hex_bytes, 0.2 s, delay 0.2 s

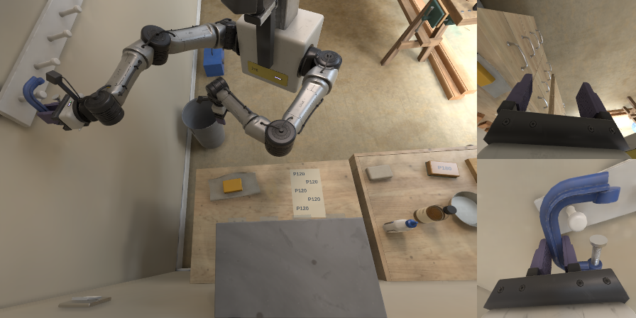R -600 456 366, -100 0 -3, -3 17 98, 22. L -159 838 594, 0 100 0, 38 0 93, 77. Base. Camera 1019, -10 91 40, 99 11 0

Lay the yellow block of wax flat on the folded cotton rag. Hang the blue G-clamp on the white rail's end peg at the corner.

7C181E8A3800800800FFF8008008008008008002F9800800800
